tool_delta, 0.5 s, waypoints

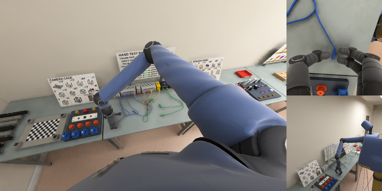R -262 851 342, 0 100 1, 22 1 -98, 18, tips 0 -21 159, 15 20 160, -15 19 160. Base. Head -12 52. Camera 877, 0 79 61, 100 0 0

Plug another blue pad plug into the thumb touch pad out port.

R501500525499500500499t500500500i500500500m500500500
